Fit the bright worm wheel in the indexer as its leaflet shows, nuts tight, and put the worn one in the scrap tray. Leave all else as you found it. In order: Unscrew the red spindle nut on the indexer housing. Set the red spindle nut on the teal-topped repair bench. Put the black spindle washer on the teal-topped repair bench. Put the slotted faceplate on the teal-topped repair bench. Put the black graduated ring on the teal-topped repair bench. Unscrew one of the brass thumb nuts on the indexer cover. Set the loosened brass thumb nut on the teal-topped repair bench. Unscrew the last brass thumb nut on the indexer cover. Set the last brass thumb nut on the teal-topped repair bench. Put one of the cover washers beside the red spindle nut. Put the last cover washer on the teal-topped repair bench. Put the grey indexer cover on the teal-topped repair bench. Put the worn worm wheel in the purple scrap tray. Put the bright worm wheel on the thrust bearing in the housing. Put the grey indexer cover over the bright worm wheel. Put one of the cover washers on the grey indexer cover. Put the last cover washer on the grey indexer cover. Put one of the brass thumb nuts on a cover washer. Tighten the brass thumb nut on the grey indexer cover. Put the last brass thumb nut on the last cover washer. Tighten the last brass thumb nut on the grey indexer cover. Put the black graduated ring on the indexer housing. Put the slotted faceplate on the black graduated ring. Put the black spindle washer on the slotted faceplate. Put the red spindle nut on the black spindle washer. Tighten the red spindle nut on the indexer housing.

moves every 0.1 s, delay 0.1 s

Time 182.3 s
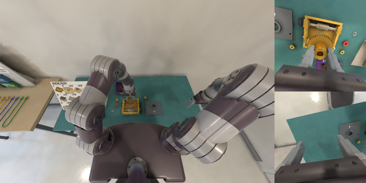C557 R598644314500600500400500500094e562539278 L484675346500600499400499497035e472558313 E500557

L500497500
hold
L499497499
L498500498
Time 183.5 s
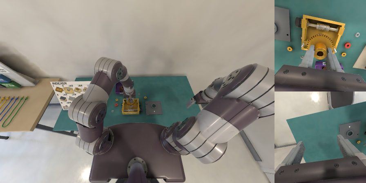C557 R598644314500600500400500500094e562539278 L483682346499600499400499497035e473562316 E500557

L500512498
L500516499
L500519499
L500521499
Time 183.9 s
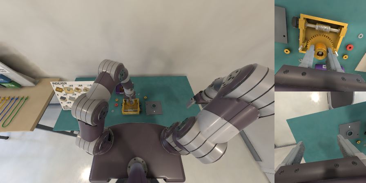C557 R598644314500600500400500500094e562539278 L483689346499600499400499497035e474567319 E500557

L501521499
L501518499
L500514499
L500510499
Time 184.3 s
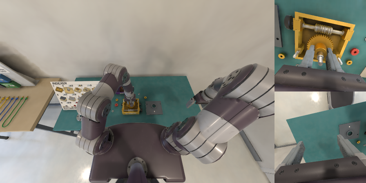C557 R598644314500600500400500500094e562539278 L484698346499600499400499497035e476575323 E500557

L500507499
L500502499
L501498499
hold
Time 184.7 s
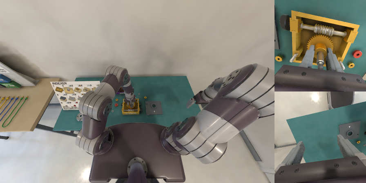C557 R598644314500600500400500500094e562539278 L483702346500600499400500497035e476579325 E500557

hold
L500497499
hold
hold
hold
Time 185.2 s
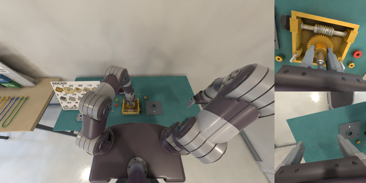C557 R598644314500600500400500500094e562539278 L483702346500600499400500497035e476579325 E500557

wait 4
L500497499500500500514
L500499499
hold
hold
hold
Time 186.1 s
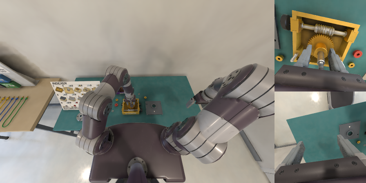C557 R598644314500600500400500500094e562539278 L483702346500600499400500497049e476579325 E500557

L499498499
L499495498
L499491498
L500486499
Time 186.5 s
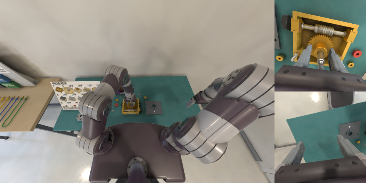C557 R598644314500600500400500500094e562539278 L483701346500600499400500497049e476578324 E500557

L500480499
L499474499
L499470498
L499467499
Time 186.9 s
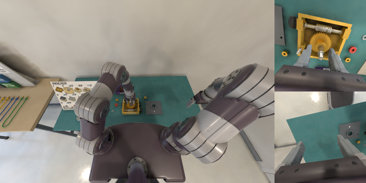C557 R598644314500600500400500500094e562539278 L483692346500600499400500497049e475572321 E500557

L511470499500508500500
L529477499500520500519
L544488499500527500500
L553498499499530500500
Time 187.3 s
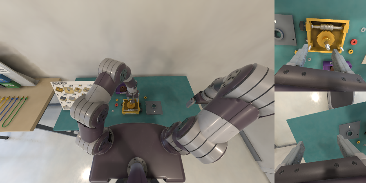C557 R598644314500600500400500500094e562539278 L492681346500600500401500516068e477563316 E500557

L556506499499530500500
L556512498500530499500
L554516498500530499500
L552520498500530499500
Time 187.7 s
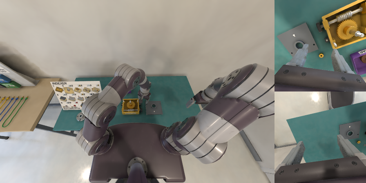C557 R598644314500600500400500500094e562539278 L512683346499600499415499552068e490569314 E500557

L549526499500530499500
L544531499500530499500
L535532499501531499500
L523531499501530498500
